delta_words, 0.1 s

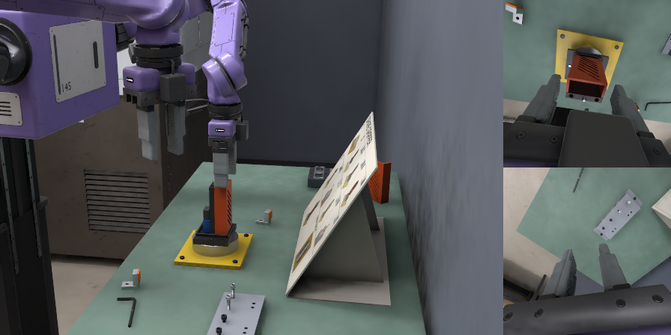R -132 261 889, 0 100 0, 76 0 65, 34. L -54 416 1223, 0 100 0, -16 0 -99, 72. Base. Camera 593, 0 31 95, 100 0 0

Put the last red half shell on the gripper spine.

R right 0 L up 26 tipaway 0 B500500500
